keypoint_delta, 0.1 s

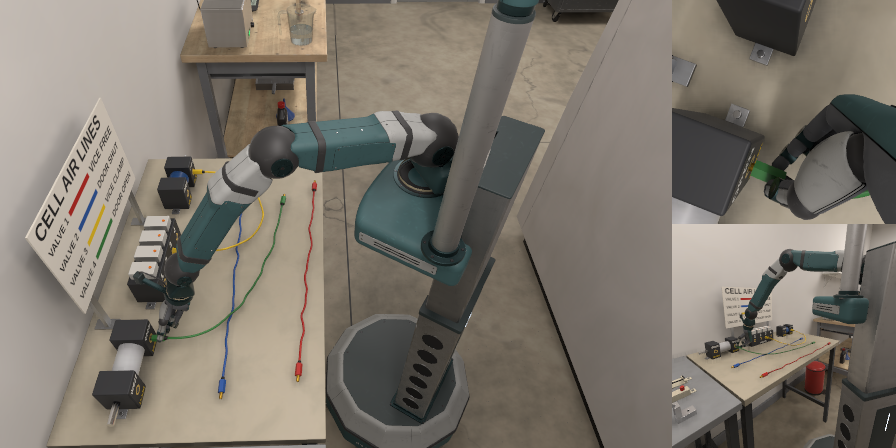R -420 1055 551, -41 65 -64, 7 72 69, 1, tips 12 36 123, 15 60 126, 7 45 63. Base. Camera 1107, 1 75 66, 100 -1 0

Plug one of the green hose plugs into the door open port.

R486497495498501504497495497t509538478i510457473m500500500 B500500500
